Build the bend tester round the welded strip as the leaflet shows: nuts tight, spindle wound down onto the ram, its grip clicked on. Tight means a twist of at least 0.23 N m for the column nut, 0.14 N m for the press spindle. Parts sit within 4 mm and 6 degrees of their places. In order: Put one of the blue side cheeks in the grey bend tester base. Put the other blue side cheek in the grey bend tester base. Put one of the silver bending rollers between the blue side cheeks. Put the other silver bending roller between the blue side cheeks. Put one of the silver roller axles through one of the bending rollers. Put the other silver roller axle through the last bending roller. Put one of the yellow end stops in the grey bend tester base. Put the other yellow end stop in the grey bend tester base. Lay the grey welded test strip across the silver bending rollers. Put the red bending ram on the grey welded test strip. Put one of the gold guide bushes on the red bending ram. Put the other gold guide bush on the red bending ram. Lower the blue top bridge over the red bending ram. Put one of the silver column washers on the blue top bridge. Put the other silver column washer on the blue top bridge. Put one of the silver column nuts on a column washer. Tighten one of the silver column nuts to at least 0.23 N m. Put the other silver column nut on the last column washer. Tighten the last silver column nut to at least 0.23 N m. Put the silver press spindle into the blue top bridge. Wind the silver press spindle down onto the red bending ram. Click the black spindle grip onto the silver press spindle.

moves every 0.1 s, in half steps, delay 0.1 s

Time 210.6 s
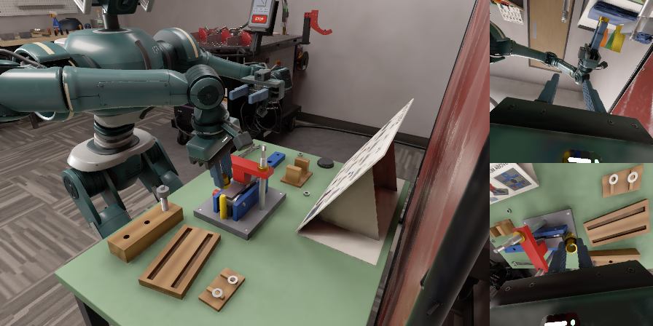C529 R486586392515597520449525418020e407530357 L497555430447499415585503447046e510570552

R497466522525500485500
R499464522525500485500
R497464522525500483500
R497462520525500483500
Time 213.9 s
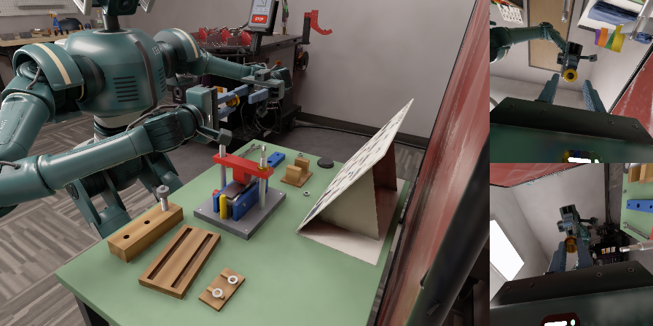C529 R489554428555500584501600499020e392570355 L497555430447499415585503447046e511570551

L491500488
L489500486
L489500484
L487500483
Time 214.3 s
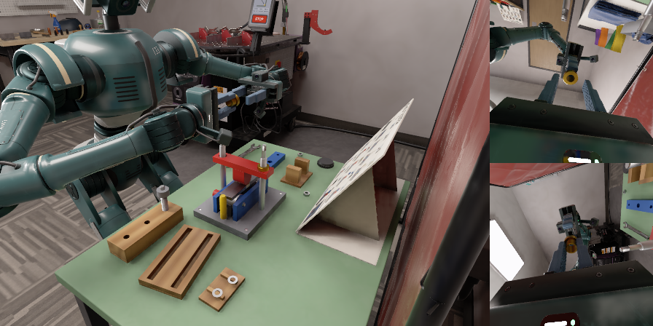C529 R489554428555500584501600499020e392570355 L495555427447499415585503447046e512570549

L487500483
L489500486
L492500490
L496500492
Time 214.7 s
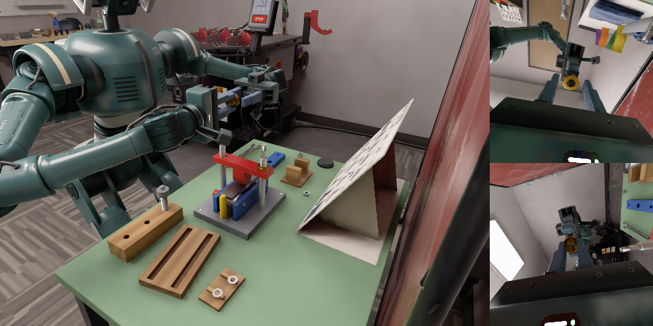C529 R489554428555500584501600499020e392570355 L492555424447499415585503447046e512571546

L496500494
L498500496
hold
hold
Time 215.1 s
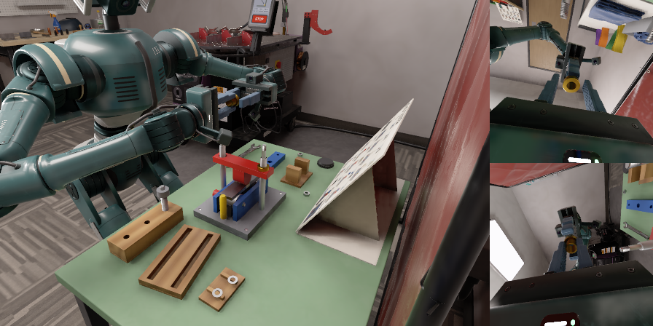C529 R489554428555500584501600499020e392570355 L492555423447499415585503447046e513571545

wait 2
L500502500500500500460
L500502500500500500460
L500500500500500500460
L500498500500500500466
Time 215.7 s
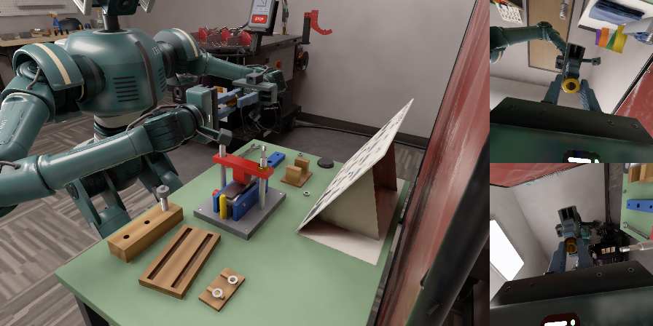C529 R489554428555500583501600499020e392570355 L492555423447499415585503447029e513571545

hold
L500500500
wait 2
R500500500500500500516
hold
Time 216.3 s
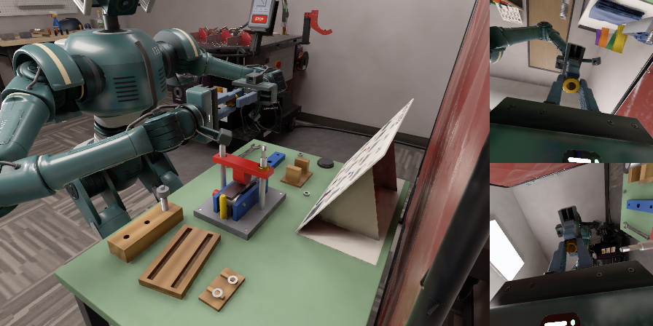C529 R489554428555500583501600499025e392570355 L492555423447499415585503447029e513571545

hold
hold
hold
hold
R494498490
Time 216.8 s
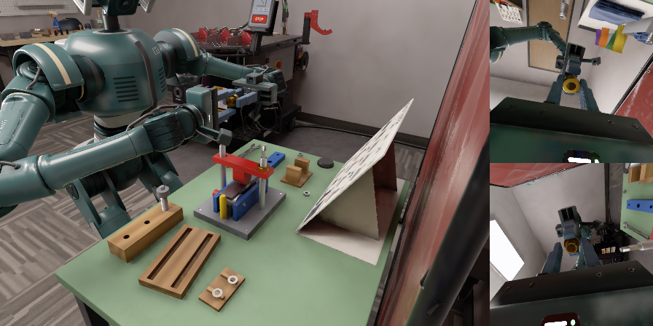C529 R489554428555500583501600499036e392570355 L492555423447499415585503447029e513571545

R487498481e482510501
R479500469
R474502459
R474506451498500502500
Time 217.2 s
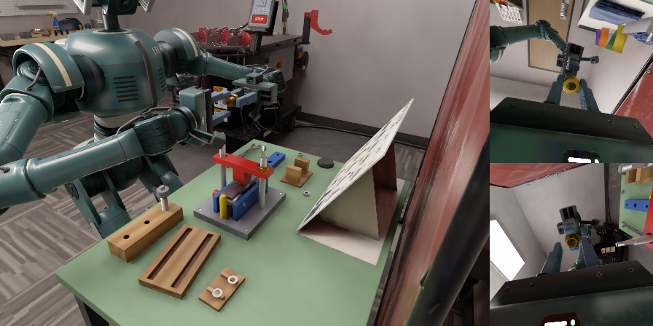C529 R485554422555500583501600499036e386571355 L492555423447499415585503447029e513571545

R476510449492500504500
R484518449486500509500
R496526450481500513500
R504532454475500517500
